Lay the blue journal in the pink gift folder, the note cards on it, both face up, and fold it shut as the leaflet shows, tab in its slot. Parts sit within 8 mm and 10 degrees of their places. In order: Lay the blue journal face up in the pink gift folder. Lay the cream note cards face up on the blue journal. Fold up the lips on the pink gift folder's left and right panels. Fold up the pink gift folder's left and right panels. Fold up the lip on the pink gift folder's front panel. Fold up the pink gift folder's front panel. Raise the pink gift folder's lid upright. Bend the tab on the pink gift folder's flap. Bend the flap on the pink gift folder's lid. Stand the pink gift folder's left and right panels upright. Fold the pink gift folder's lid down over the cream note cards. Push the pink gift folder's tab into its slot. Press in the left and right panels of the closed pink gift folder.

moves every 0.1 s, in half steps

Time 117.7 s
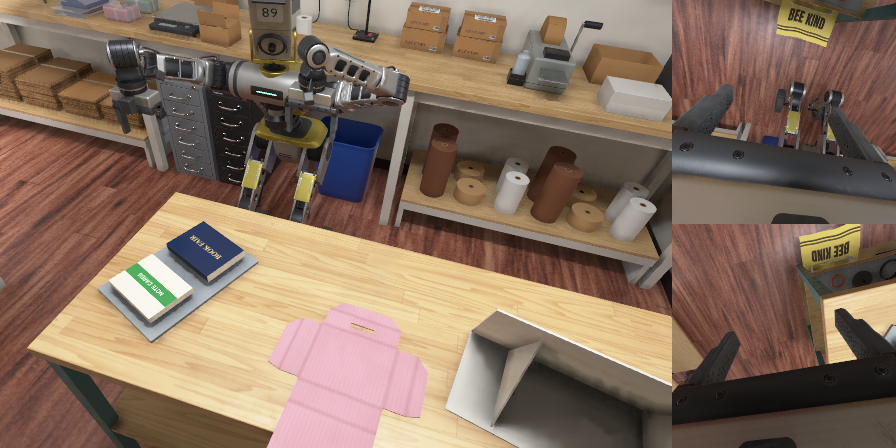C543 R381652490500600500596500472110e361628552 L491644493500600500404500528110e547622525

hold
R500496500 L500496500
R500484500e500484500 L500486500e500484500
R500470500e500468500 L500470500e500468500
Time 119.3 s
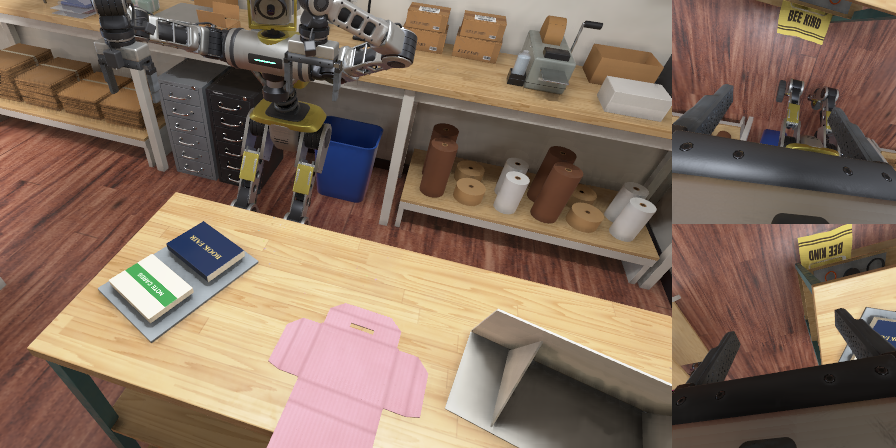C543 R381623490500600500596500472110e362601552 L491615493500600500404500528110e546594525

hold
hold
hold
hold
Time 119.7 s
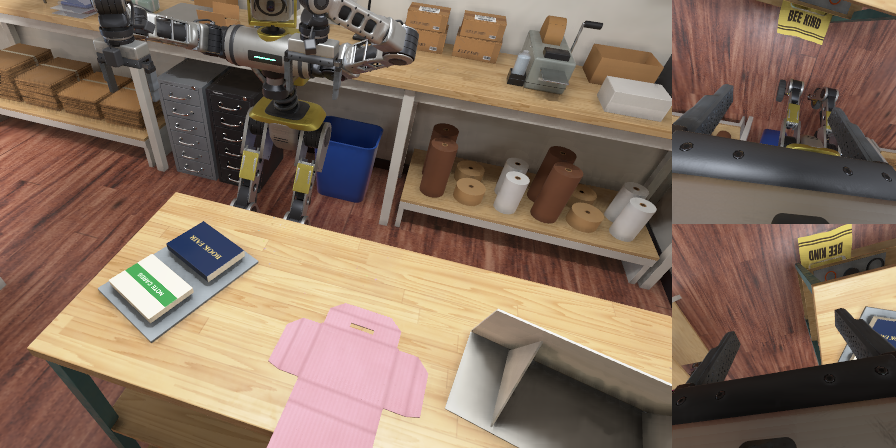C543 R381623490500600500596500472110e361599552 L491615493500600500404500527110e547592525

hold
B500500501
B500500506
B500500516
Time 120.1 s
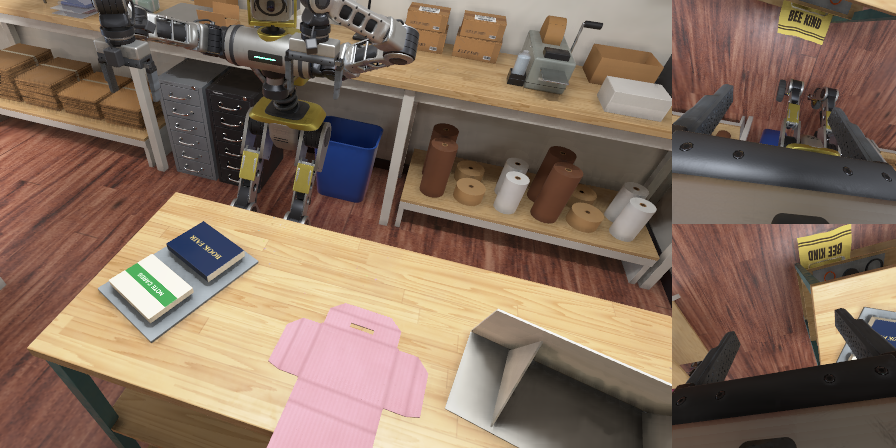C543 R382622489500600500596500474110e362599551 L492614493500600500404500526110e547592526

B500500526
R503500499 L503500499 B500500536
B500500545
R503500499 L502500501 B500500554
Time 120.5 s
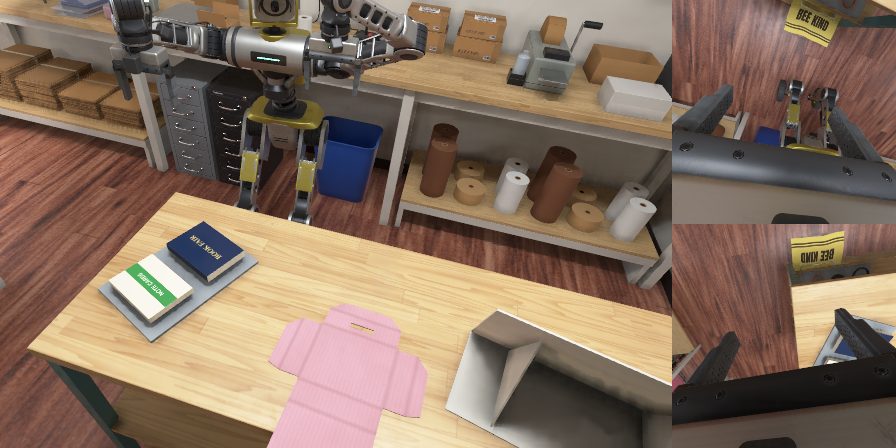C543 R396623481500600500599500485110e368599542 L505614498500600500401500515110e555592535

B500500561
L502500501 B500500567
R501500498 B500500572
B500500576
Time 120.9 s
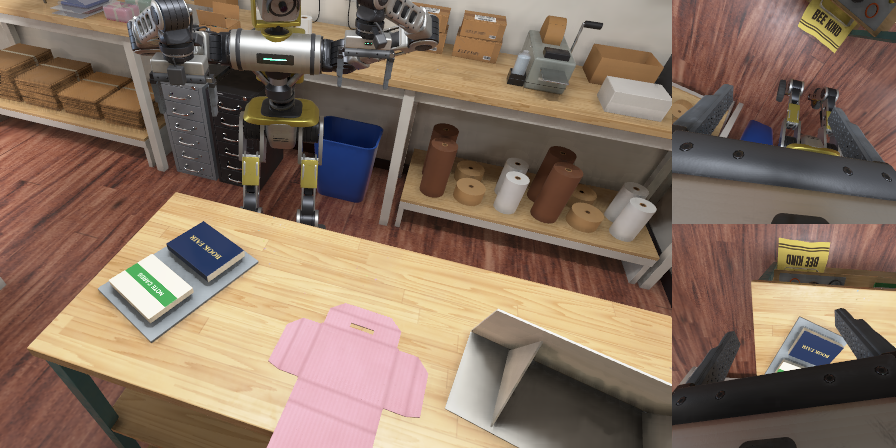C543 R423623471500600500600500505110e382599525 L526614510500600500400500495110e567592556

B500500580
B500500582
B500500582
B500500580
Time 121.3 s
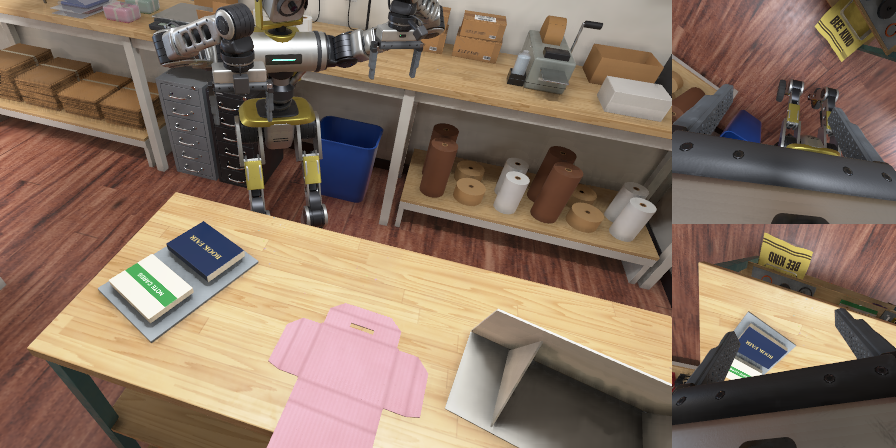C543 R457623467500600500596500529110e404599510 L547615530500600500404500471110e575592583

B500500578
B500500575
B500500571
B500500565
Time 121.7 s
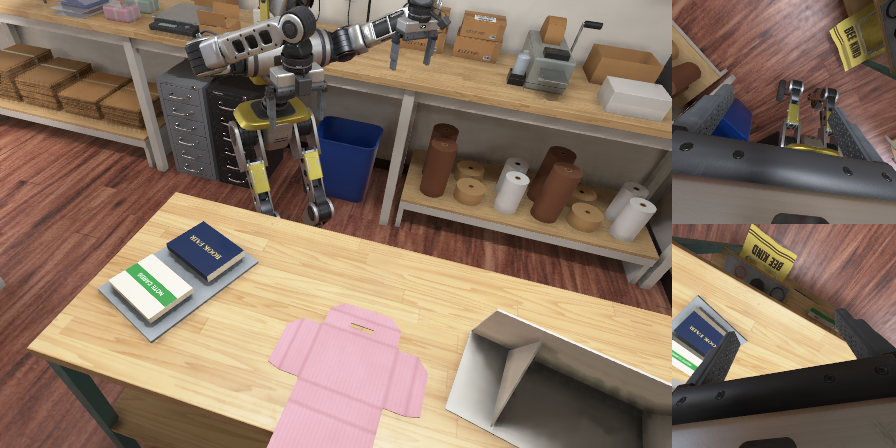C543 R487623470500600500587500549110e426599500 L561614551500600500413500451110e577592610

B500500558
B500500550
B500500542
R498500499 B500500533
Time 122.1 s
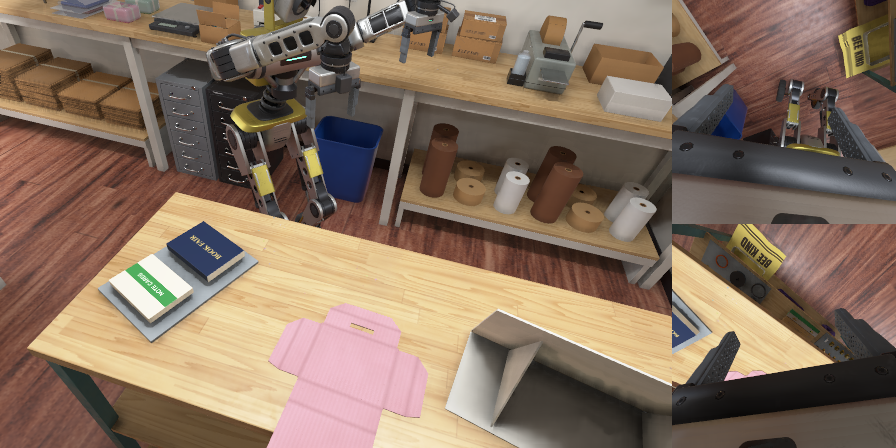C543 R506623476500600500579500561110e443599497 L568614566500600500421500439110e575592629

B500500523
L499500497 B500500513
R496500498 B502500504
B508500500
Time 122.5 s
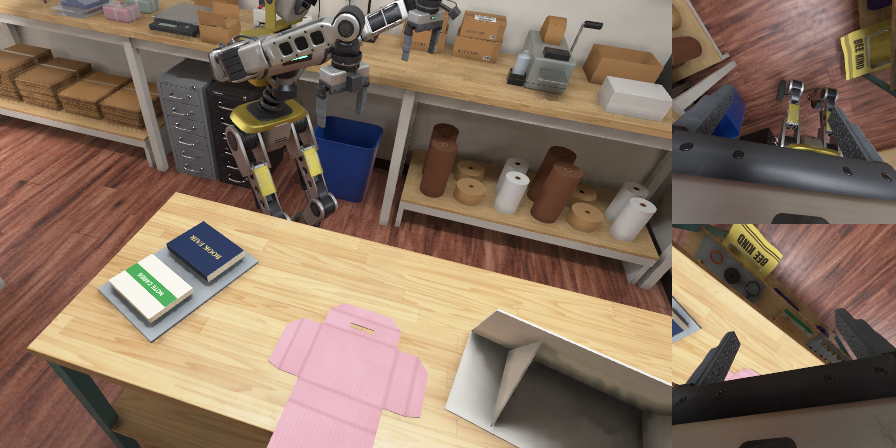C543 R510622477500600500577500564110e448599496 L569614569500600500423500436110e574592634

L499500497 B517500499
B528500500
B538500500
B546500500
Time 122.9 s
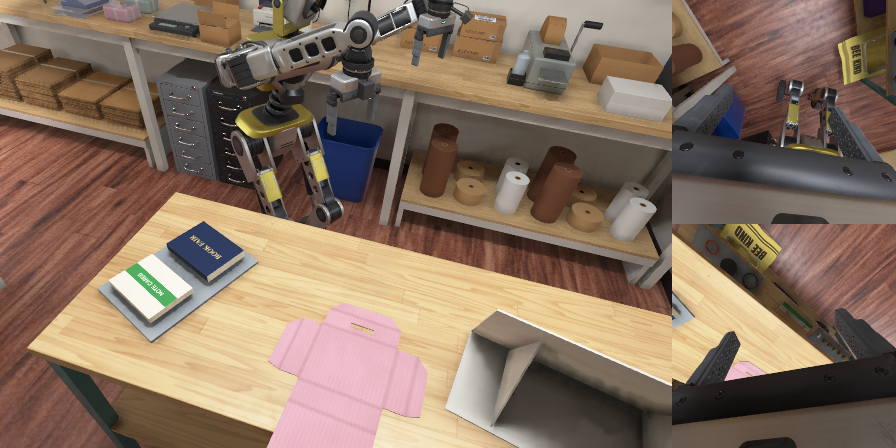C543 R518622467500600500577500564110e454599487 L577614559500600500423500436110e581592625

B553500500
B559500500
B563500501
B567500501
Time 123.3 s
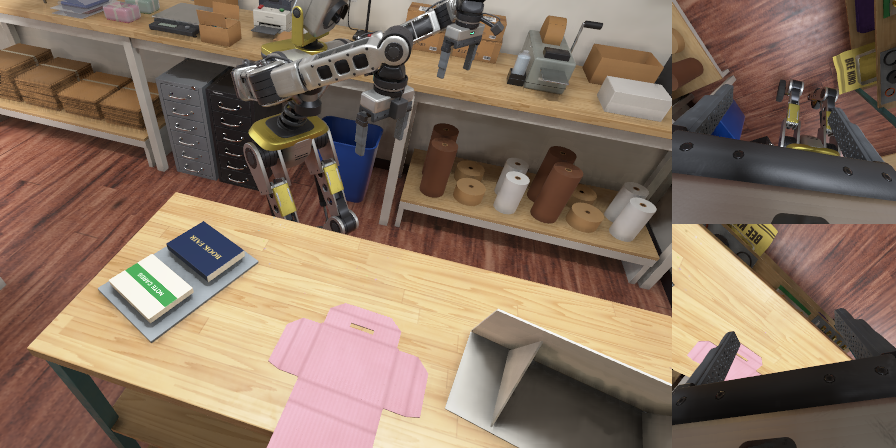C543 R534623447500600500577500564110e470599468 L594614539500600500423500436110e596592606

B569500500
B570500500
R500500500 L500500500 B569500500
B566500500
